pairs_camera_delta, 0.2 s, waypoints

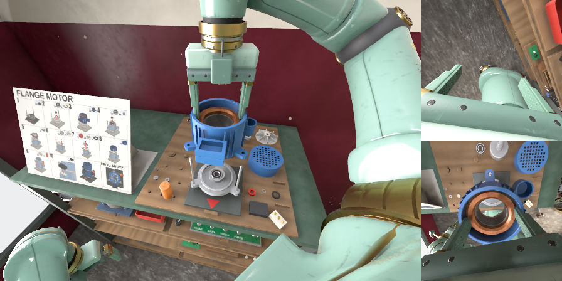R 18 -61 322, 0 73 68, 100 1 -2, 83. L -333 375 438, 0 74 68, 83 -38 41, 110. Base. Head -34 43. Camera 1323, 0 -74 -68

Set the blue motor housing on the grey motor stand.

R: position x=+1 y=+3 z=-2 rotation rx=-0.3 ry=+0.0 rz=+0.0 grip=+17 | L: position x=+0 y=+0 z=+0 rotation rx=+0.1 ry=+0.0 rz=+0.0 | base forward=+0 left=+0 turn_left=+0.0
